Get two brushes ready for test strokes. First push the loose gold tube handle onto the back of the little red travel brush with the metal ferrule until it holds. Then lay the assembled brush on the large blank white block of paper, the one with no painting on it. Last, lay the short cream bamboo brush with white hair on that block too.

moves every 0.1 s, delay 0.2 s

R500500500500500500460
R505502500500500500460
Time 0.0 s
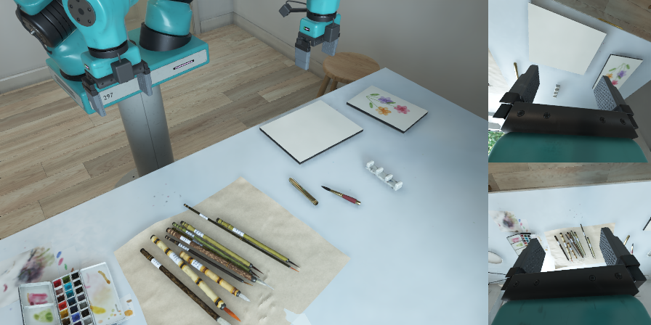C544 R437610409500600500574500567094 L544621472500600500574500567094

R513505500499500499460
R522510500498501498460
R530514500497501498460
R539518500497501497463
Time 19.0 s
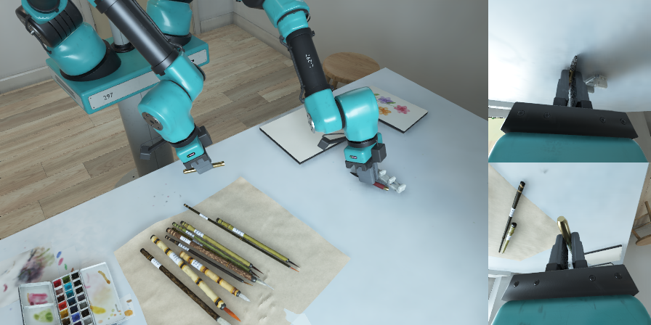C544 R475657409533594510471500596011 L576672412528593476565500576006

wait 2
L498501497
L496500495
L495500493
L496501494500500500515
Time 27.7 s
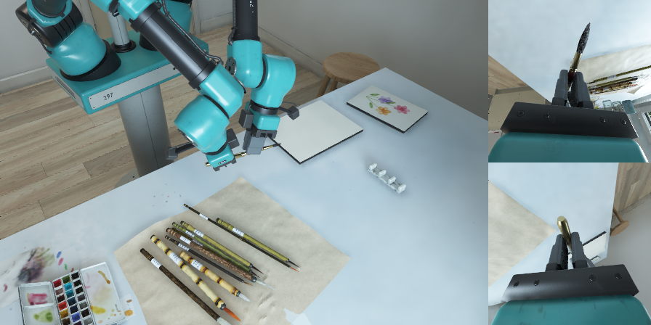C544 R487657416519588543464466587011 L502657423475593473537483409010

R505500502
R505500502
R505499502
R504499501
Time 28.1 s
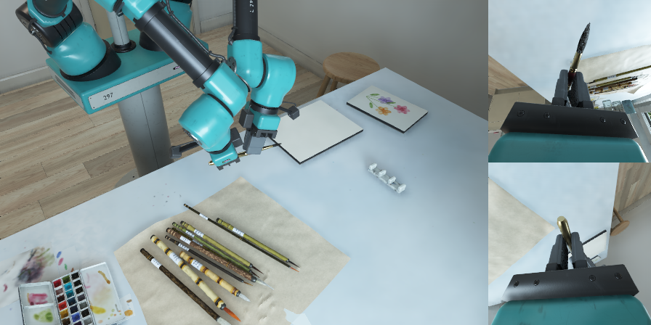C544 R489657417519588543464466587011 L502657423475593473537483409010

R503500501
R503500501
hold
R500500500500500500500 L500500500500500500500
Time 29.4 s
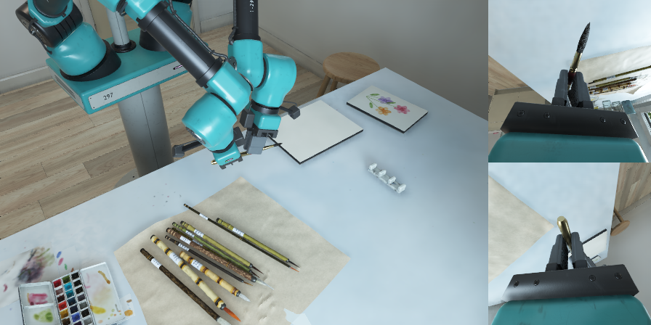C544 R490657418519588543465466587011 L503657423476593473537483409010

hold
hold
R499499499
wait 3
R500500500500500500516
hold
hold
R500499499
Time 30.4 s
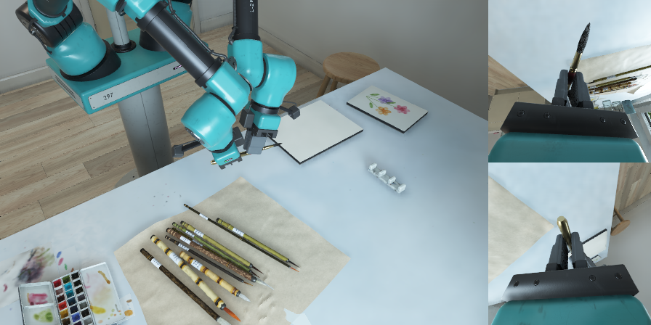C544 R490657417519588543464466587017 L503657423476593473537483409010

R497495496
R493489492
R489484485499502500500
R489483477498505500500 L501500501
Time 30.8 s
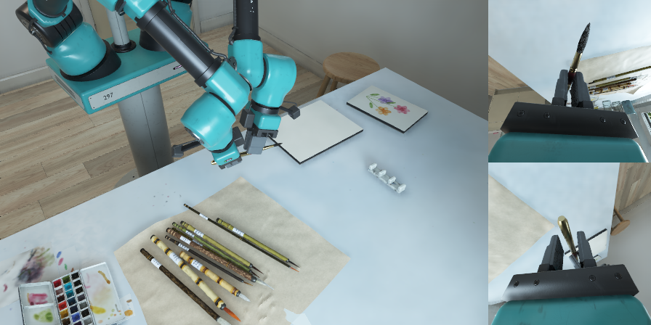C544 R489655416519588543465466587027 L503657423476593473537483409010

R492489468497510501500 L507500505501499500500
R496495462495514501500 L515500510501498501500
R499499460494516501500 L523500516502497501500
R500500459493516502489 L530499521503496501500
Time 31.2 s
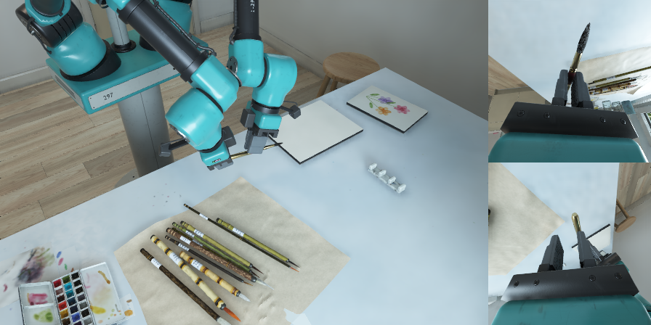C544 R486650407522590538472468591027 L504657424476593473538483409010

R501502459493516503500 L537499526504495502500
R501501459494517503500 L543500531504494502500
R500501459494517503500 L546500532504494502500
R500501460494516503500 L544500531504494502500
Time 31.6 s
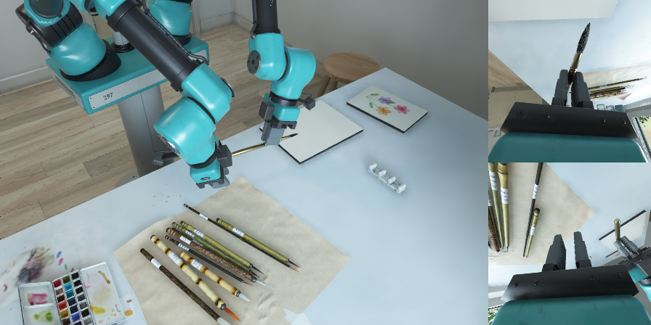C544 R486650389527593524495477597015 L516657433475594475544488411010

R500501460494516504500 L542501529504494502500
R500500460494517504500 L540501528504494502500
R500500462495517504500 L534503525504495502500
R499501461495517505500 L531506522503496501500
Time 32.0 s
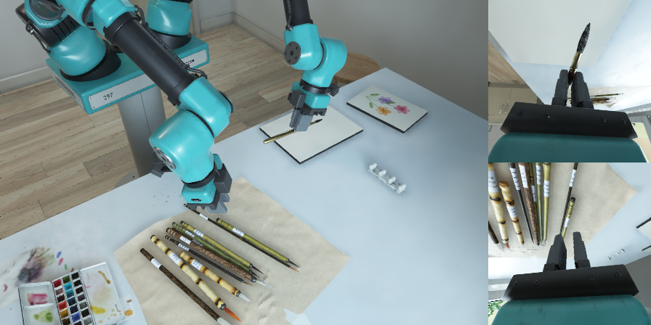C544 R486650371526596509521485597016 L536657447474594478552494415010

R500505463496515505500 L524509517502497501500
R501508466496514504500 L517511513
R501513470497512504500 L510512508501499500500
R502516476498510503500 L504511503
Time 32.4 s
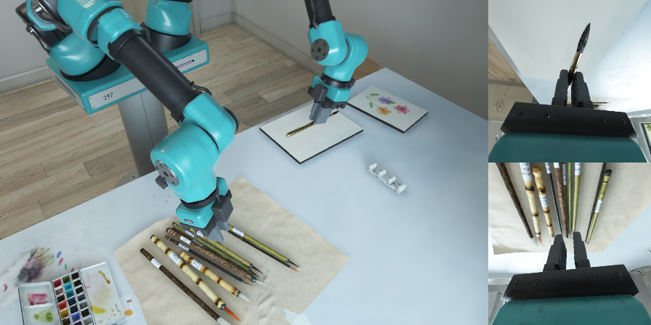C544 R486651353520598496547495588016 L550660457473594481558500418010

R503520483498507502500 L501507500
R503520489498504501500
R502517494
R501512497
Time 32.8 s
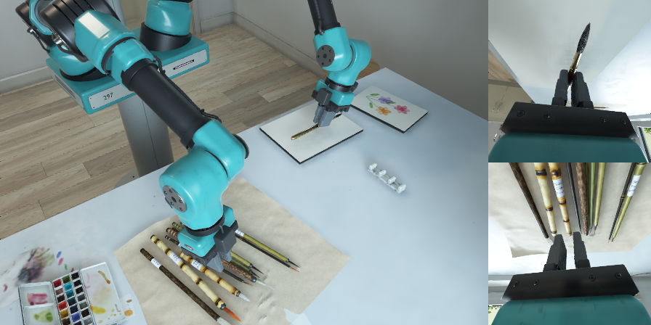C544 R487657344515598491557499582016 L551664458474595481558500419010

R501506499 L500500500
hold
hold
R500500500
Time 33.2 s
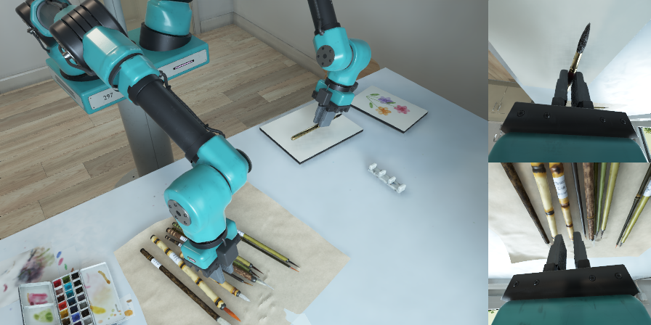C544 R487662342515598490558500581016 L551663458474595481558500419010

R500501500 L500501500
R500505500 L500504500
R500510500500501500500 L500508500
R500514499 L500510500
R500514498500501500500 L500510500
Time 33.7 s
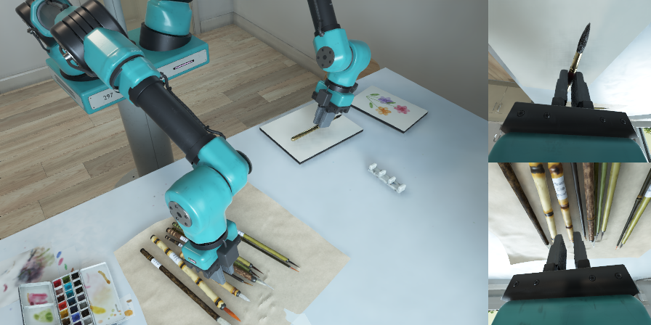C544 R487664342515598490558500581016 L551665458474595481558500419010

R501513499 L500508500
R502512499 L500506499
R502509499
R501505499 L500501500
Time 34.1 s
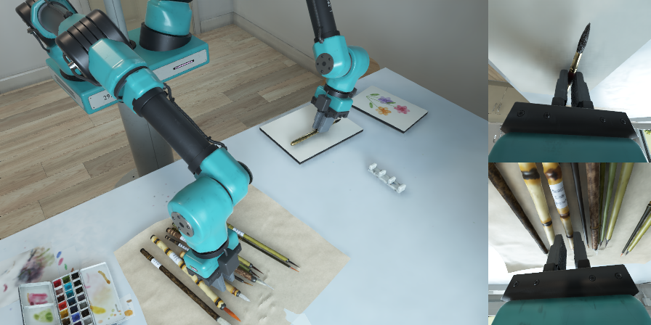C544 R488671342514598490560500580016 L551669458474595481558500419010

R501503500
hold
hold
R500500500500500500485 L500500500500500500516
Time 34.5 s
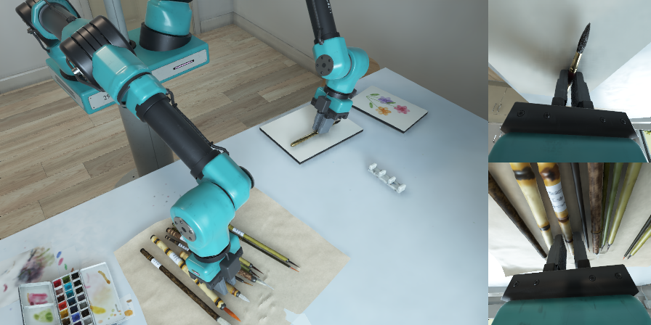C544 R488672342514598490560500580016 L551669458474595481558500419010

hold
hold
hold
hold
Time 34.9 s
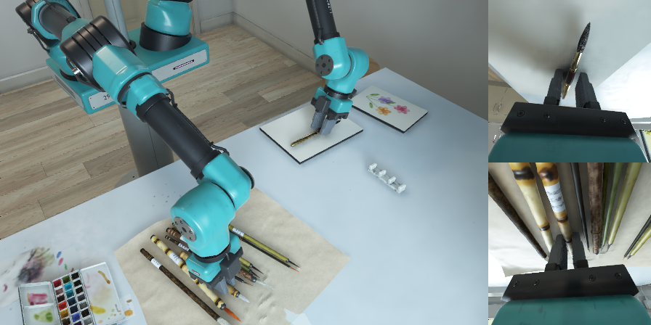C544 R488672342514598490560500580012 L551669458474595481558500419026

hold
R499492502 L500493500
R500483504500499500500 L501485500
R502473510500497500500 L503476502
R506472519500495501500 L506472506
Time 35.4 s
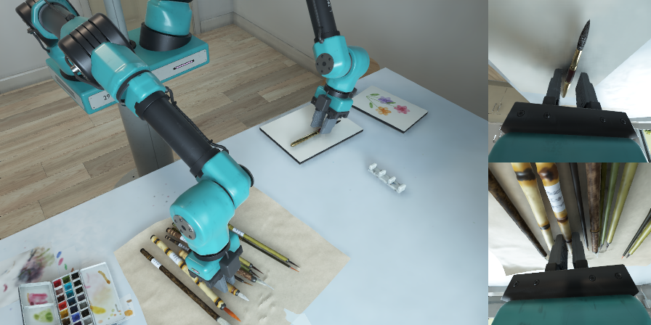C544 R488669342515598489559500581012 L552666458474595481558500419026

R513474532500492500500 L515469513
R519484541501489500500 L524474520
R523490547501487500500 L529478524
R523497547500487500500 L528484524
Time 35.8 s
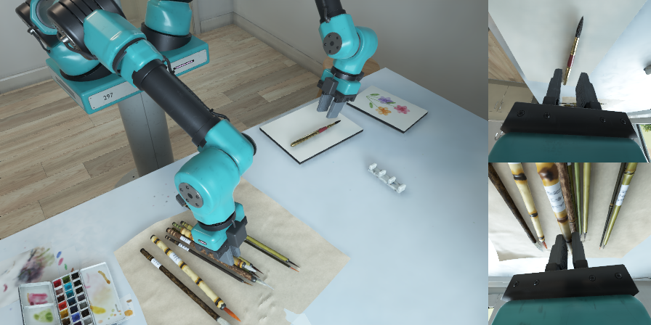C544 R493658355516598491549500587012 L558654464474595481558500419026

R524498548500486500500 L525487521
R525499549500486500500 L522489519
R524499549501487500500 L518490516
R524499550501486500500 L515491513
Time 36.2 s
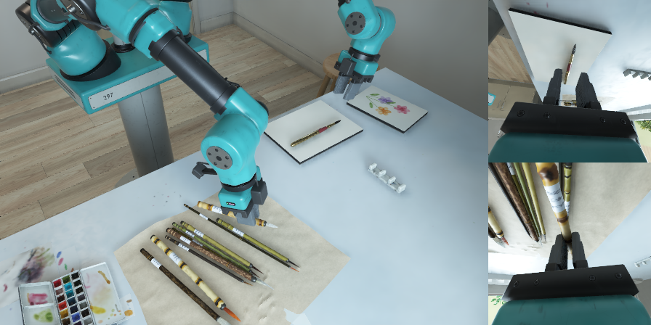C544 R502657373517598494533500594012 L568648472473595481558500419026

R523498550500486500500 L511493510
R522498549500486500500 L508495507
R523498549500486500500 L504497504
R524498549501487500500
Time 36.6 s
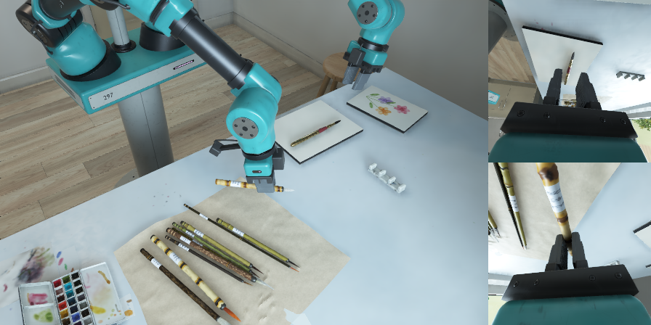C544 R513657398517598498510500600012 L574644478474595481558500419026

R524499550501487500500
R523499549500486500500
R522499549500486500500
R522499549500487500500
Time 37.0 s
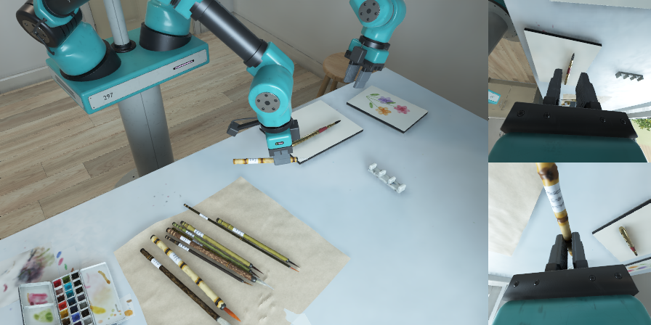C544 R523656420517598502489500599012 L574644478474595481558500419026

R523500550500486500500
R522499549500486500500
R522498547501487500500
R523498548501487500500
